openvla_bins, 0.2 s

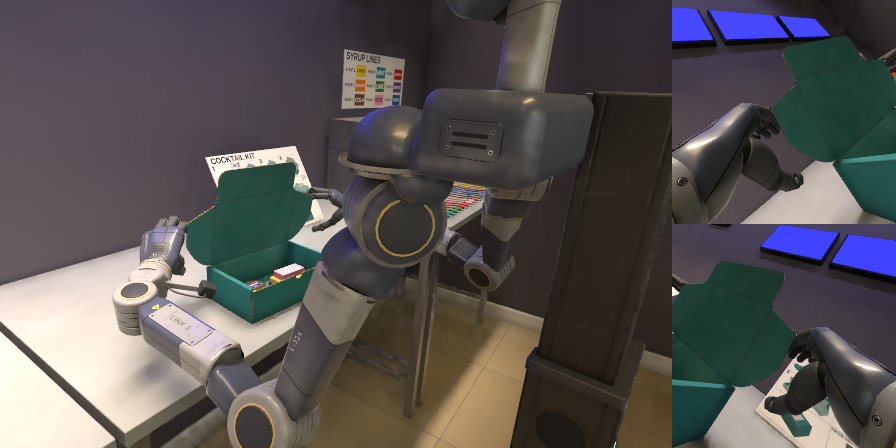R -74 -25 1174, -91 40 11, -42 -86 -29, 70, tips 15 4 124, 20 89 125, 4 89 125, -12 90 121, -28 92 108. L -327 54 899, -11 16 98, 1 99 -16, 70, tips 15 -4 124, 20 -89 125, 4 -89 125, -13 -90 122, -27 -89 109. Base. Camera 1368, 4 -95 -31

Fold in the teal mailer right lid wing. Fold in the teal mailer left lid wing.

131 131 121 128 142 133 187 128 128 128 128 128 128 128 128 128 128 128 128 128 128 128 136 130 127 129 116 123 185 128 128 128 128 128 128 128 128 128 128 128 128 128 128 128 128 128 128
